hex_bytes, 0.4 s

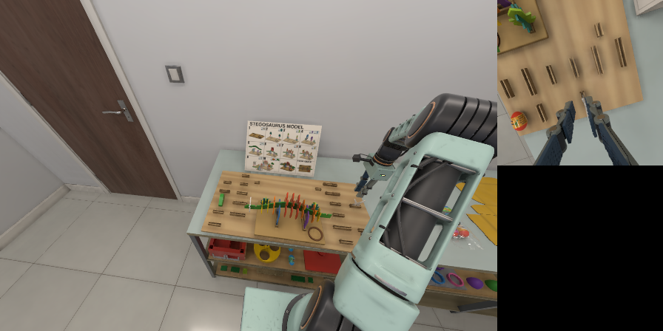R 503 594 469, 0 100 0, 18 0 98, 22. Base. Camera 735, 0 68 73, 100 0 0

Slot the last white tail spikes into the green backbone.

7708258C08098037A9D72800800800
